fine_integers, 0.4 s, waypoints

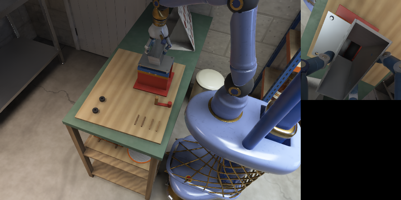R 456 -123 235, 1 0 -100, 100 6 1, 72, tips 0 -40 147, 37 28 148, -37 28 148. Base. Camera 217 706 938, 17 -59 -79, -93 -35 6
45621,-12350,23481,21455,22859,39,7247,0,-4026,14748,3703,2771,14767,-3667,2810,14763,0,0,0

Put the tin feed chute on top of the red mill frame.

45587,-12314,22638,21460,22856,45,5770,0,-1638,14052,3066,1375,14628,-3102,1465,14640,0,18,0
